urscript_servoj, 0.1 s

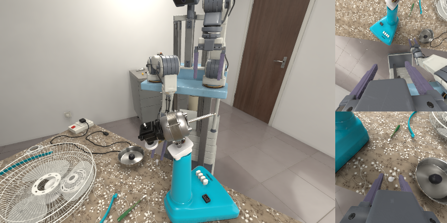R joints -34 74 127 25 -58 14, 647 -42 54, 64 0 -77, 0 -100 0, 44. L joints -2 -1 108 0 73 2, 598 176 506, 0 0 -100, 0 -100 0, 80. Torso joints 830. Camera 1220 239 666, -83 -31 -46, -34 94 -2
servoj([-0.5963, 1.2964, 2.2093, 0.4395, -1.0147, 0.2395]) # right
rq_move(114) # right
servoj([-0.0298, -0.0214, 1.8871, -0.0001, 1.2759, 0.0297]) # left
rq_move(0) # left
set_torso([0.830])

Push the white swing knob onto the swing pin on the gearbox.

servoj([-0.5943, 1.3600, 2.1526, 0.4354, -1.0219, 0.2426]) # right
